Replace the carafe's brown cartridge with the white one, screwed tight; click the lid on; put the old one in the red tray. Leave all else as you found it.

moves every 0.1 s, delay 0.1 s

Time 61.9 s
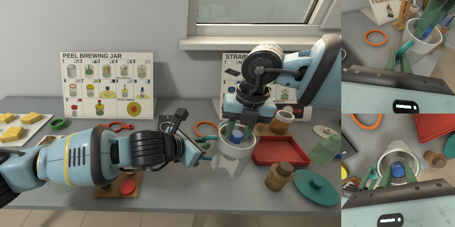C538 R548584327500600500587500451033e608527279 L528592330572548549557500418014e412571287

R500501499500552500500e499491498
R500501499500552500500
R500501499500551500500
R500501499500550500500
R500501499500547500500
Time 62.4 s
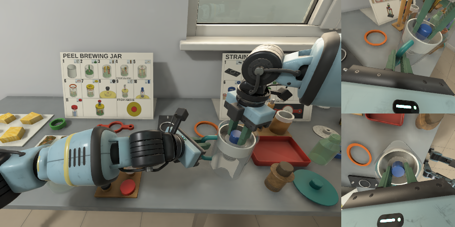C538 R548585327500600500517500401033e607524278 L528593330572548549557500418014e412572287

R500500499500540500500e498493499
R500500500500524500500
hold
hold
hold
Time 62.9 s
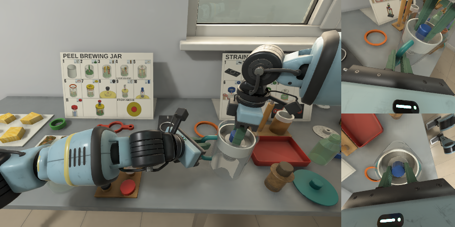C538 R548585327499600500469500405033e607522278 L528593330572548549557500418014e412572287

R500500500500500500514
R500500500500500500512
hold
hold
R500500500500491500500
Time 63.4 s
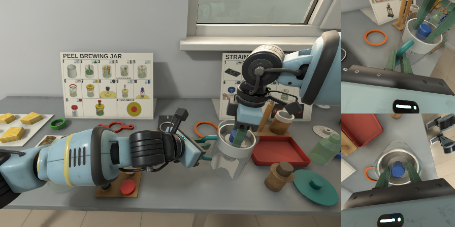C538 R548585327499600500469500405045e607522278 L528593330572548549557500418014e412572287

R500500500500476500500
R500500500500463500500
R500500500500454500500
R500500500500451500500e501504501
R500500500500450500500e500503501
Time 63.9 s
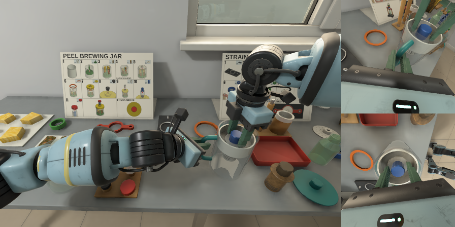C538 R548585327500600499539499408045e608526278 L528593330572548549557500418014e412572287

R500499500501449500500e501505501
R500501500500449500500e501505501
R500500500500452500500
R499500500500456500500
R500500500500468500500
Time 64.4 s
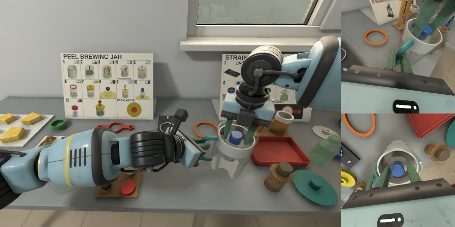C538 R547585327500600499598500482045e608528279 L528593330572548549557500418014e412572287

R500500500500486500500
R500500500500497500500
hold
hold
R500500500500500500460
R500500500500500500460
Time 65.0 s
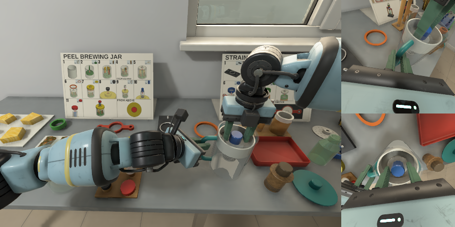C538 R548585327500600500599500489041e608529279 L528593330572548549557500418014e412572287

R500500500500500500460
hold
R500500500500507500500
R500500500500519500500
R500500500500529500500
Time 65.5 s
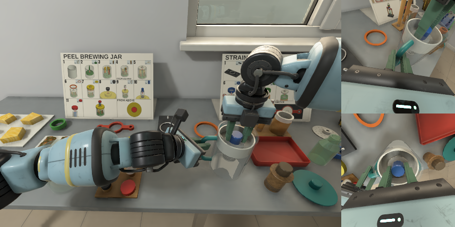C538 R547585327500600500597500475033e608529279 L528593330572548549557500418014e412572287

R500500500500536500500e499494499
R500500500500539500500e498493499
R500500500500539500500e499495499
R500500500500536500500e500497499
R500500500500533500500e500496499
